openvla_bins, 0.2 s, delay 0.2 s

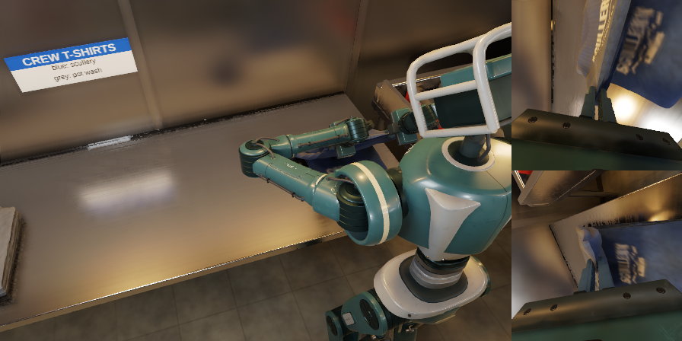R 459 -126 1344, -13 14 98, 22 97 -11, 8. L 256 -84 1311, -13 14 98, 23 97 -11, 7. Base. Camera 1925, -4 -69 -72

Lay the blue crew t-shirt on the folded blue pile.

129 138 129 127 128 127 13 130 139 129 128 128 128 13 128 128 128
